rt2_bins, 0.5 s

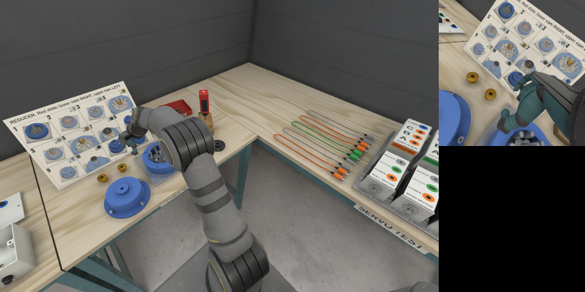R 624 26 115, -5 24 -97, 99 16 -1, 29, tips 13 11 91, 13 68 91, 5 37 62. Base. Camera 0 104 670, 52 -47 -71, -67 -75 0

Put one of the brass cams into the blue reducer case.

0 149 197 100 129 128 159 163 128 128 128 128 128 128 128 128 128 128 128 128
